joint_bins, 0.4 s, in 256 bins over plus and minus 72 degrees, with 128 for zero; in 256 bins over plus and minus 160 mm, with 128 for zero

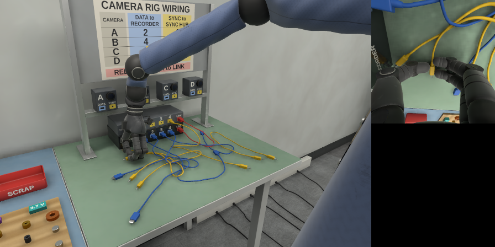R joints 97 7 -125 72 -51 23 -29, 881 63 806, -6 15 -99, -99 -16 3, 8, tips 0 -19 159, 15 8 160, -15 14 160. Torso joints 704. Base. Camera 63 336 1296, 78 -50 -38, -53 -85 2

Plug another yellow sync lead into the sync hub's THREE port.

128 128 128 128 128 128 128 0 128 143 120 128 119 122 128 116 122 128 128 128 128
